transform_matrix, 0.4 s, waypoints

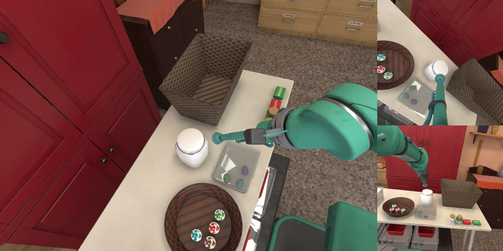R 145 555 223, 10 66 -74, 59 56 58, 40. Camera -109 444 714, 44 34 -83, 44 -89 -13
matrix: -0.800 0.591 0.099 0.145 0.497 0.563 0.660 0.555 0.335 0.577 -0.744 0.223; gripper: 0.040

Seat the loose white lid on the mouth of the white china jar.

matrix: -0.804 0.585 0.106 0.145 0.480 0.534 0.697 0.549 0.351 0.611 -0.710 0.226
